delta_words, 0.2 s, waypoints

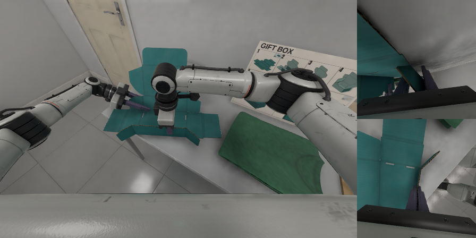R -37 445 258, -1 100 -1, -5 -1 -100, 3. L -163 476 430, 87 49 -2, 5 -6 100, 35. Base. Head 0 54. Camera 496, 0 81 58, 100 0 0

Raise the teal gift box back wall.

R left 3 down 1 away 1 ccw 2 close 2 L down 6 near 9 tipnear 1 ccw 1 tipleft 1 close 10 B500500500 E499500
